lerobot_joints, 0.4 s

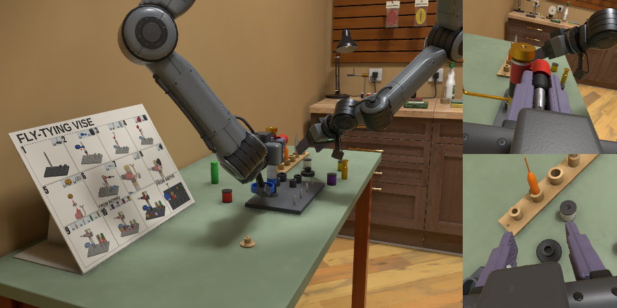R joints 23 28 -103 87 52 -43 54, 390 -85 91, 78 12 -61, 13 -99 -3, 60. L joints -7 44 -90 86 60 36 35, 188 120 168, 71 -70 0, -70 -71 0, 19. Torso joints 707. Base. Camera -839 594 424, 92 -32 -24, -33 -94 -3
{"right_j1.pos": 23.4, "right_j2.pos": 28.5, "right_j3.pos": -102.5, "right_j4.pos": 86.7, "right_j5.pos": 52.2, "right_j6.pos": -43.1, "right_j7.pos": 54.1, "right_grip.pos": 64, "left_j1.pos": -7.5, "left_j2.pos": 43.7, "left_j3.pos": -89.6, "left_j4.pos": 85.7, "left_j5.pos": 59.9, "left_j6.pos": 35.8, "left_j7.pos": 35.3, "left_grip.pos": 20, "t1.pos": 707.1, "forward.pos": 0.0, "left.pos": 0.0, "turn_left.pos": 0.0}

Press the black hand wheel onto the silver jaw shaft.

{"right_j1.pos": 20.8, "right_j2.pos": 22.3, "right_j3.pos": -102.3, "right_j4.pos": 72.6, "right_j5.pos": 50.7, "right_j6.pos": -38.9, "right_j7.pos": 59.0, "right_grip.pos": 64, "left_j1.pos": -7.4, "left_j2.pos": 43.8, "left_j3.pos": -89.6, "left_j4.pos": 85.9, "left_j5.pos": 59.9, "left_j6.pos": 35.7, "left_j7.pos": 35.2, "left_grip.pos": 0, "t1.pos": 706.4, "forward.pos": 0.0, "left.pos": 0.0, "turn_left.pos": 0.0}
